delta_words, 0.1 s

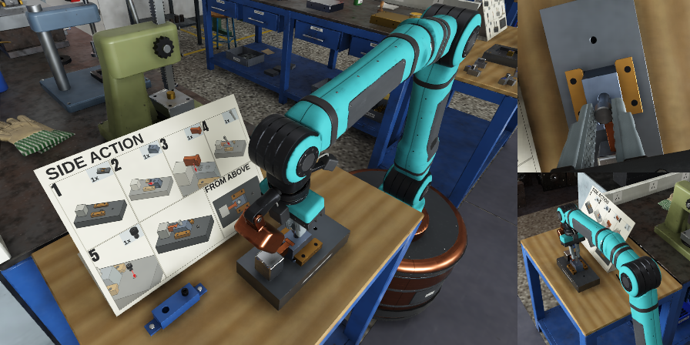R 86 490 428, 18 97 18, 71 0 -70, 17. Base. Camera 603, 2 64 77, 100 -3 0

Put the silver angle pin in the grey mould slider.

R right 1 down 6 away 2 tipaway 0 close 10
